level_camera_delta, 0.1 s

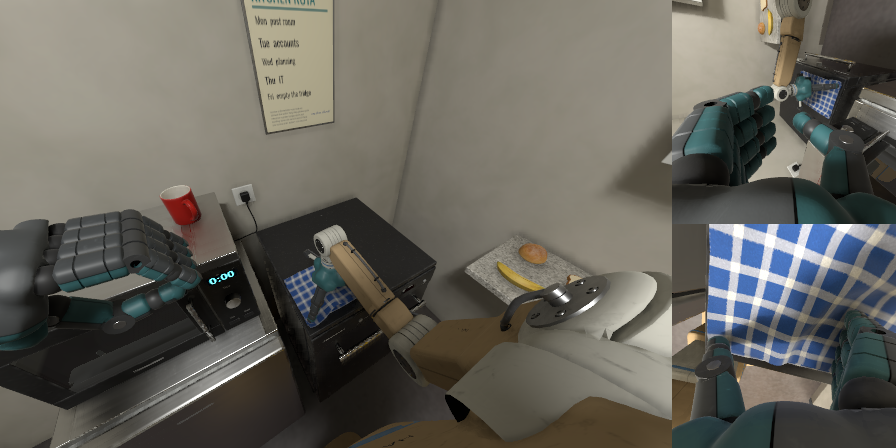R -14 707 465, 0 100 0, 65 0 76, 156, tips 0 -97 180, 43 94 184, 14 94 184, -14 94 184, -43 94 184. L -236 265 207, 69 51 51, -38 86 -35, 26, tips 0 27 180, 43 -24 183, 14 -24 183, -14 -24 183, -43 -24 183. Head -31 39. Camera 735, 0 63 77, 100 0 0

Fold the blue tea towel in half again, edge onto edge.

R500499499500500500500t500499500i500500500m500499500r500499500l500500500 L500500500500500500501t500500500m500499500r500500500 E500500
